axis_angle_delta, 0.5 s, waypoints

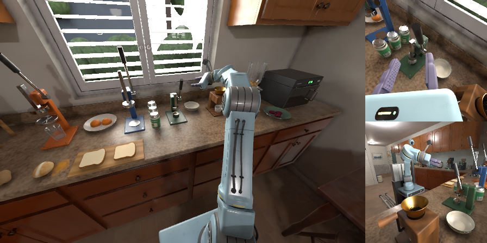R 736 -160 326, 76 57 -30, 64 -67 36, 52. Camera 23 158 569, 77 -24 -59, -30 -95 0

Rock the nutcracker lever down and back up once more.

done
